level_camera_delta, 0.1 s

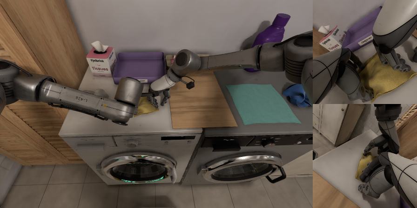R 14 530 461, 2 100 0, -99 2 -15, 12, tips 16 37 134, 25 64 136, 6 65 135, -11 65 131. L -102 530 452, -1 100 2, 30 3 -95, 37, tips 12 -12 134, 17 -83 135, 7 -47 75, -10 -44 67. Base. Head 0 49. Camera 548, 0 75 66, 100 0 0

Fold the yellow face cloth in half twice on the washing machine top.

R500500500500500500501t500500500i500500500r500501500 L500503501501500500491t501493499i500503499m500500497r500500497 B500500500
